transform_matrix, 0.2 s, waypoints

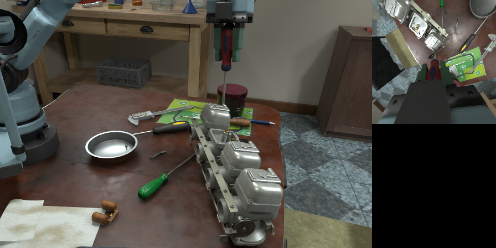R 457 -230 251, -7 -16 -98, -49 87 -11, 32. Camera 26 -741 424, 47 74 -48, 85 -52 3
matrix: -0.870 -0.487 -0.075 0.457 -0.471 0.867 -0.163 -0.230 0.144 -0.107 -0.984 0.251; gripper: 0.032

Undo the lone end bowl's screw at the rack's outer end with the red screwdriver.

matrix: -0.512 -0.857 -0.063 0.457 -0.844 0.515 -0.148 -0.229 0.159 -0.022 -0.987 0.250; gripper: 0.022
